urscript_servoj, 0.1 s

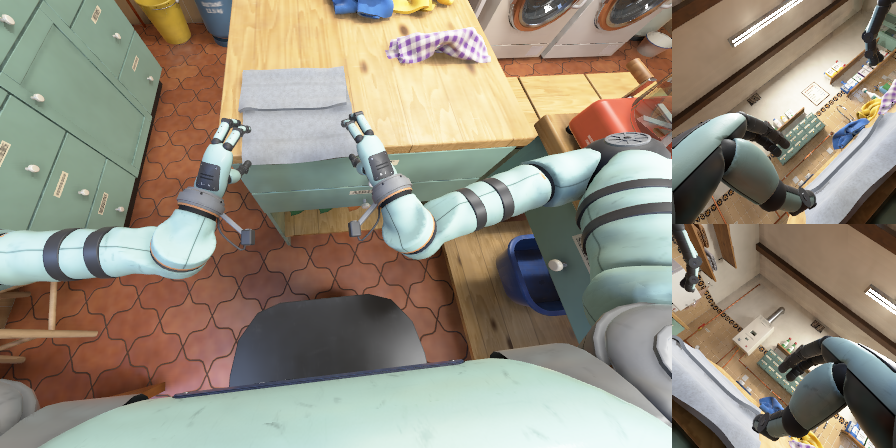R joints 73 57 -91 140 -9 -105 135, 481 -71 881, 81 26 -53, 50 16 85, 51, tips 13 7 104, 18 72 105, 3 71 105. L joints 56 69 -76 142 -23 -83 126, 483 123 879, 80 -28 -53, -50 18 -85, 52, tips 13 -7 105, 18 -72 105, 3 -72 105. Torso joints 141. Base. Head -6 54. Camera 197 -7 1220, 34 -6 -94, -10 -100 3
servoj([1.2665, 0.9868, -1.5826, 2.4440, -0.1547, -1.8408, 2.3508]) # right
rq_move(92) # right
set_thumb([0.013, 0.007, 0.104]) # right
set_index([0.018, 0.072, 0.105]) # right
set_middle([0.003, 0.071, 0.105]) # right
servoj([0.9755, 1.2061, -1.3226, 2.4794, -0.4002, -1.4534, 2.2073]) # left
rq_move(90) # left
set_thumb([0.013, -0.007, 0.105]) # left
set_index([0.018, -0.072, 0.105]) # left
set_middle([0.003, -0.072, 0.105]) # left
set_torso([0.141])
set_base([0.000, 0.000, 0.0000])
set_head([-0.0998, 0.9487])

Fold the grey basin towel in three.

servoj([1.2141, 0.9382, -1.6374, 2.3945, -0.2313, -1.8685, 2.3808]) # right
rq_move(91) # right
servoj([0.9237, 1.1731, -1.3819, 2.4293, -0.5104, -1.4652, 2.2538]) # left
rq_move(89) # left
set_base([0.000, 0.000, -0.0001])
